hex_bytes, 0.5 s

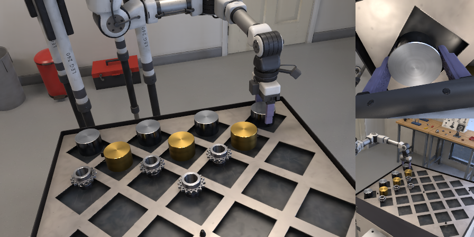R 218 656 766, 2 99 -12, 15 -12 -98, 75. Base. Camera 676, -5 65 76, 100 8 0

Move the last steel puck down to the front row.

8097F680D80080080028A800800800
